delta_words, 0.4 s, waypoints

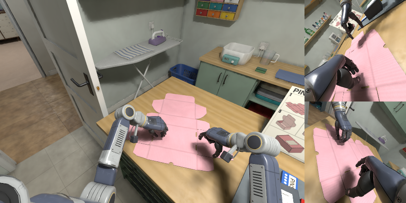R 247 566 357, -7 99 11, -48 -13 87, 53, tips 16 1 124, 15 94 125, 6 44 74, -10 40 66, -21 39 59. L 35 602 445, 17 97 18, -98 18 -6, 13, tips 15 -33 124, 21 -60 126, 4 -61 125, -12 -61 122, -28 -63 109. Base. Head 14 40. Camera 1489, 0 65 76, 100 0 0

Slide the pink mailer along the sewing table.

R right 41 up 7 away 14 ccw 15 open 11t498490500i500509500m500500500r499500500l500500500 L left 10 down 1 near 15 tipaway 4 ccw 1 tipright 4 open 1t500500500i500500500m500501500r500500500l500500500 B500500500
